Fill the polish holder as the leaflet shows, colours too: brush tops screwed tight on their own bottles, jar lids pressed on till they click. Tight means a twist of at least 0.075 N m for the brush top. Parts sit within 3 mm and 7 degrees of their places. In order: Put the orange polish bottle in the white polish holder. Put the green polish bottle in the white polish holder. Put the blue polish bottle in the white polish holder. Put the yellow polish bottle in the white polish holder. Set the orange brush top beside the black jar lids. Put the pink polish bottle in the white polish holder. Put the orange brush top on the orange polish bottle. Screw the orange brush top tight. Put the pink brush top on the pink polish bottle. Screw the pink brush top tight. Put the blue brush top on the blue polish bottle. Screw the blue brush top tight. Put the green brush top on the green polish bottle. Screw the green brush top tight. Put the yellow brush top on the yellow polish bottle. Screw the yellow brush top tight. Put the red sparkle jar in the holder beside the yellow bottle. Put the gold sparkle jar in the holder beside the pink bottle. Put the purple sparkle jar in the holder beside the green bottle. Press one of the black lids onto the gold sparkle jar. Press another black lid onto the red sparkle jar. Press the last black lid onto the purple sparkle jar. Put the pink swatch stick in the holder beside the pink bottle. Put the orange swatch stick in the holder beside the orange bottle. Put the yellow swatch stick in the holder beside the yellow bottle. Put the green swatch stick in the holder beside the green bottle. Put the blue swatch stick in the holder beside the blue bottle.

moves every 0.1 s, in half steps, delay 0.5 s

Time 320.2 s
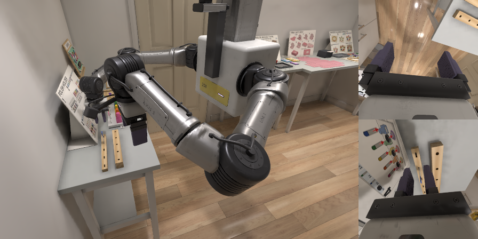C532 R406619439500600500594500533024e427564515 L468577362500600500452500588094e529566321

R500500500
hold
R500504500500502500504
R500510500
R500522500500502500500
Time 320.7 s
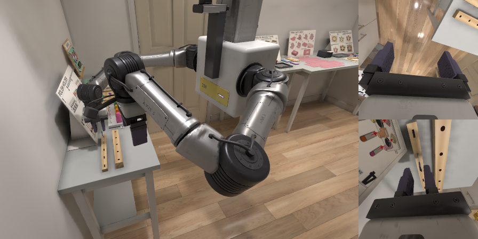C532 R408622430500600500594500533024e427566509 L468577363500600500452500588094e529566321

R499534502500502500500
R499538502500504500497
R500530500
R500518500
hold
R500502500
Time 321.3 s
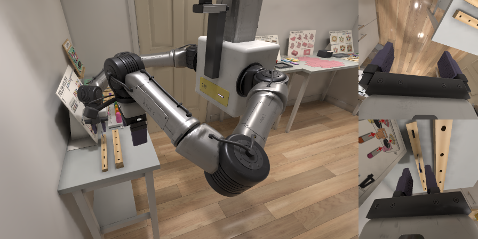C532 R408625430500600500595500532028e427568508 L468577363500600500452500588094e529566321

R500500500500500500472
hold
hold
hold
hold
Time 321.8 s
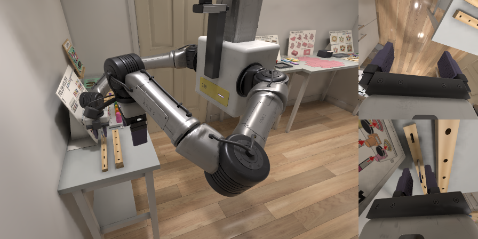C532 R408630430500600500595500531025e427570508 L468577363500600500452500588094e529566321

hold
R500488500
R500472500
R499444502
R498422506e497458513
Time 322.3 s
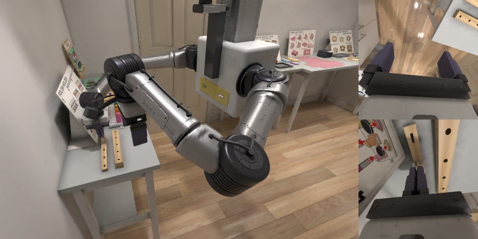C532 R408630430500600500595500531002e427571508 L468577363500600500452500588094e529566321

R495406516e498448524
R492404532e499450533 Le500498500
R487418557500498500500e503460554
R481438577e508472569
R478464593e514486581
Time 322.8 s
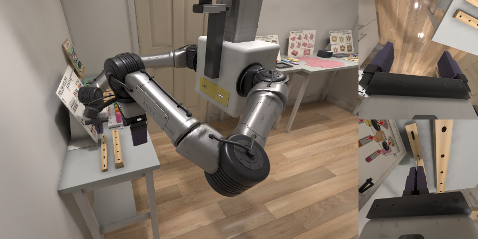C532 R408620430500600500595500531002e427565509 L468577363500600500452500588094e529566321

R476486602e518496585
R474498605e525498590
R474500605500498500500
R474500605
R475500606
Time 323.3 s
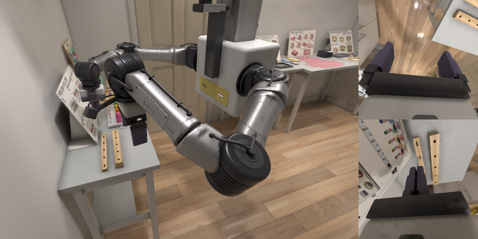C532 R404601446500600500595501532002e428556525 L468577363500600500452500588094e529565321

R475500606
R474502605501498498500
R475502603
R475502603
R474506605
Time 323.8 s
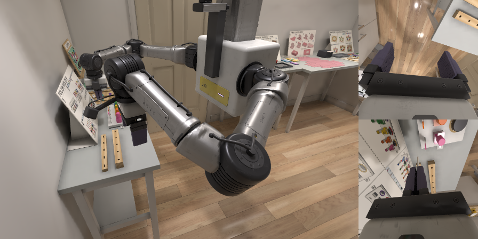C532 R397601477500600499595501533002e436556547 L468577363500600500452500588094e529565321

R475516601502498501500
R479542589
R483568571
R489582545500500500500e513510516
R494580526
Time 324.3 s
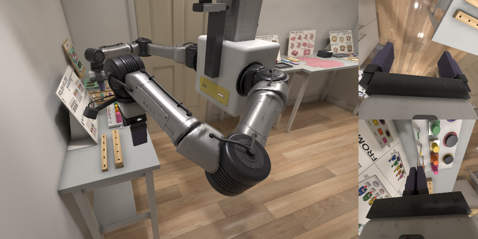C532 R391601502500600500594500533002e446558562 L468577363500600500452500588094e529565321

R497562510
R499540504
R498520499
hold
hold
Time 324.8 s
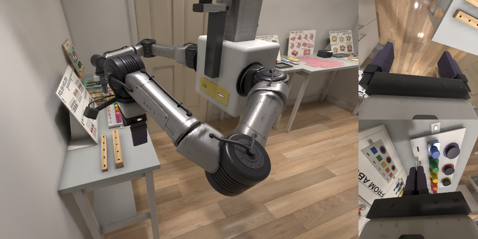C532 R388620519500600500594500534002e451560568 L468577363500600500452500588094e529565321

hold
R500502500
R500506500501500498500
R498510499501500496500
R498512499
R500512500
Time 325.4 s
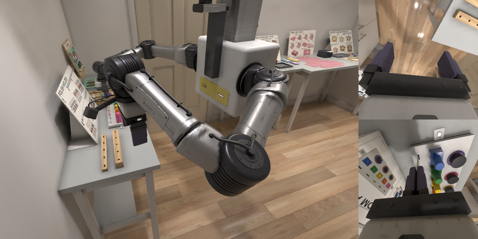C532 R387624519500600500594500534002e451562568 L468577363500600500452500588094e529565321

R500512500
R500512500
R500512500
R498510499
R497510500
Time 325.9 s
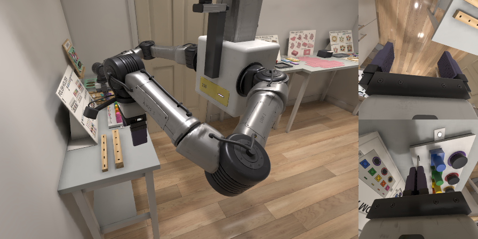C532 R387626518502600501594498534002e450563567 L468577363500600500452500588094e529565321

R497508500
R498504499
hold
hold
hold
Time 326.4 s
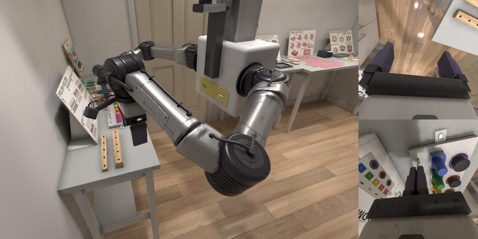C532 R387629518502600501594497534002e449563566 L468577363500600500452500588094e529565321

R498502499500500500516
hold
hold
hold
hold
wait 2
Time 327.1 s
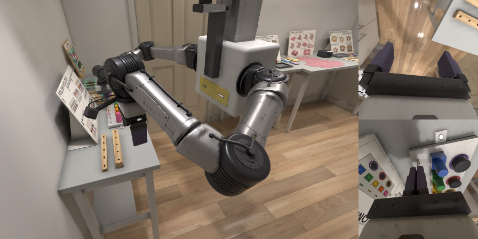C532 R387629518503600501594497534002e449564566 L468577363500600500452500588094e529565321

hold
R500498500
R500488500
R502478501
R504468501
R512462505500500500540
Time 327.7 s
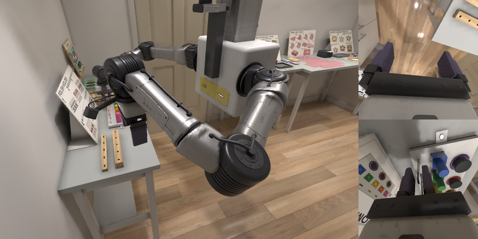C532 R387629518503600501594497534018e449564566 L468577363500600500452500588094e529565321

R530456511499500502540
R549450519499500502540
R564446526499500502540
R571444527499500502538
R568444524
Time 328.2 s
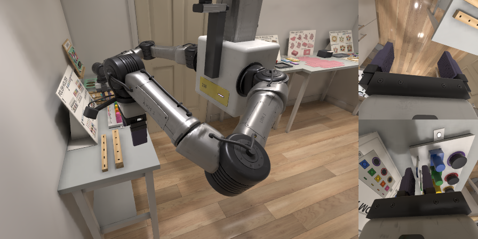C532 R388623519502600501594497534018e451562567 L468577363500600500452500588094e529565321

R559452523500500500500
R543466517
R528478510500500500500
R512490505
hold
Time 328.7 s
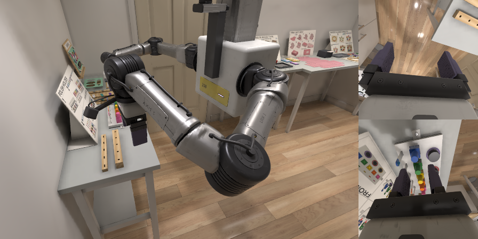C532 R404609524500600500594500534049e464558580 L468577363500600500452500588094e529565321

hold
hold
hold
hold
hold
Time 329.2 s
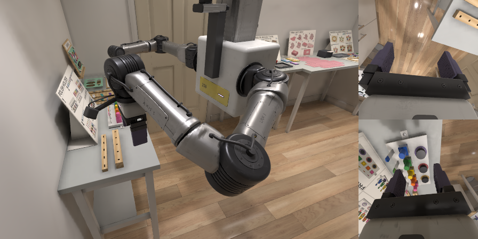C532 R410604527500600500594500534060e470557584 L468577363500600500452500588094e529565321

hold
hold
hold
hold
hold
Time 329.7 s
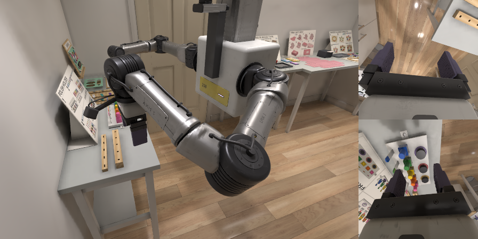C532 R410604527500600500594500534060e469557583 L468577363500600500452500588094e529565321

hold
hold
hold
hold
hold
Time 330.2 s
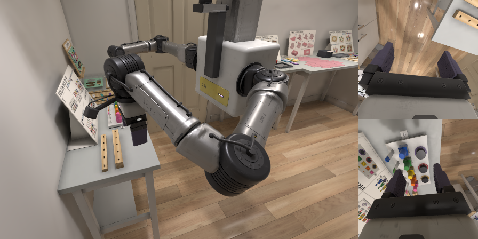C532 R410604527500600500594500534060e469557583 L468577363500600500452500588094e529565321

done
